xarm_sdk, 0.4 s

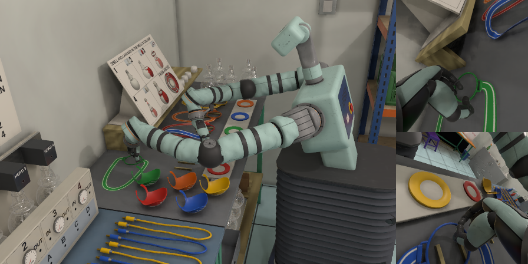R 494 171 816, 0 1 -100, -63 78 1, 0, tips 15 33 90, 16 42 92, 6 38 53. L 706 347 821, 0 0 -100, -77 64 0, 9, tips 14 -24 90, 15 -55 92, 5 -36 62. Base. Camera -48 1399 1596, 37 -80 -47, -92 -40 -5
right.set_servo_cartesian([493.5, 170.8, 816.0, 179.7, 0.2, -141.0])
right.set_gripper_position(0)
right.move_thumb(14.6, 32.6, 90.3)
right.move_index(16.1, 42.1, 91.6)
right.move_middle(5.5, 37.6, 53.1)
left.set_servo_cartesian([706.2, 347.1, 820.7, -179.9, -0.2, -129.6])
left.set_gripper_position(91)
left.move_thumb(14.4, -24.3, 90.3)
left.move_index(14.6, -54.6, 91.8)
left.move_middle(5.5, -36.4, 62.4)
base.move(0.0, 0.0, 0.0)

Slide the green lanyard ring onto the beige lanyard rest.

right.set_servo_cartesian([508.1, 176.1, 817.1, 179.6, -0.1, -136.7])
right.move_thumb(15.5, 38.0, 87.9)
right.move_index(16.8, 37.7, 88.0)
right.move_middle(5.5, 37.7, 53.1)
left.set_servo_cartesian([707.4, 349.3, 800.5, -179.9, -0.3, -130.6])
left.set_gripper_position(93)
left.move_thumb(14.3, -24.0, 90.9)
left.move_index(14.4, -54.9, 91.5)
left.move_middle(5.5, -36.4, 62.5)
base.move(-0.1, -0.1, 0.0)
